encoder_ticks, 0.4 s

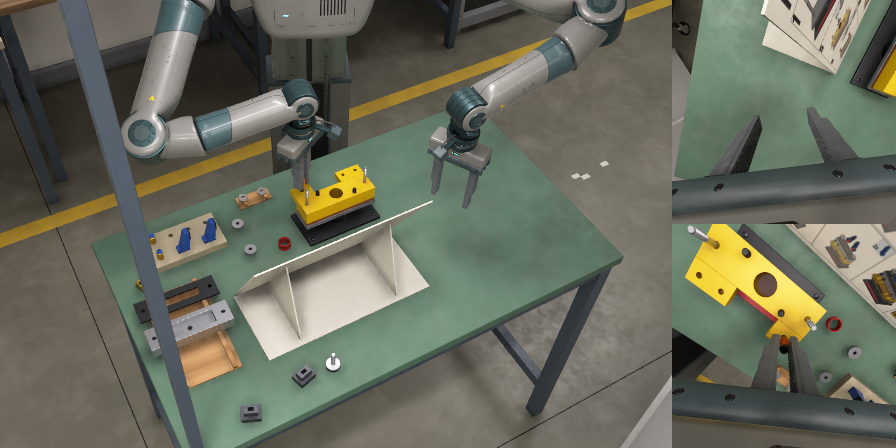R joints 57 24 -88 131 -121 101 50, 365 -50 127, 0 0 -100, 80 -60 0, 14. L joints 92 55 -113 123 79 -71 -148, 490 285 187, 0 0 -100, -61 -79 0, 68. Torso joints 897. Base. Camera 1651 -117 1506, -64 8 -77, 10 100 2
2694,2318,1049,3533,669,3194,2618,14,3094,2669,765,3443,2944,1235,367,68,897,0,0,2048

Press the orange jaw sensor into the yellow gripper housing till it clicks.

2688,2320,1044,3525,665,3189,2612,0,3094,2669,765,3443,2944,1235,367,68,897,0,0,2048
